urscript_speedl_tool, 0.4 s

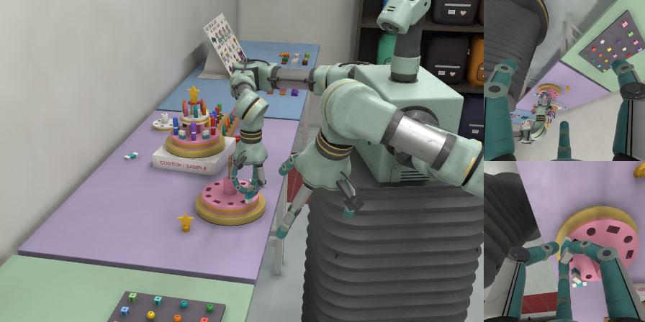R 26 726 1360, 0 100 0, -62 0 79, 21, tips 0 -18 146, 16 8 146, -18 9 146. L 117 489 860, -20 91 38, -55 22 -81, 142, tips 0 82 147, 71 -41 147, -71 -41 147. Base. Camera 831, 0 43 90, 100 -1 0

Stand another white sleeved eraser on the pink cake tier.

speedl(in_tool([0.002, 0.042, -0.004, 0.00, 0.00, 0.00]), a=5) # right
rq_move(221) # right
set_thumb([0.000, 0.000, 0.000]) # right
set_index([0.000, 0.000, 0.000]) # right
set_middle([0.000, 0.000, 0.000]) # right
speedl(in_tool([0.000, 0.000, 0.000, 0.00, 0.00, 0.00]), a=5) # left
rq_move(0) # left
set_thumb([0.000, 0.000, 0.000]) # left
set_index([0.000, 0.000, 0.000]) # left
set_middle([0.000, 0.000, 0.000]) # left
set_base([0.000, 0.000, 0.000])
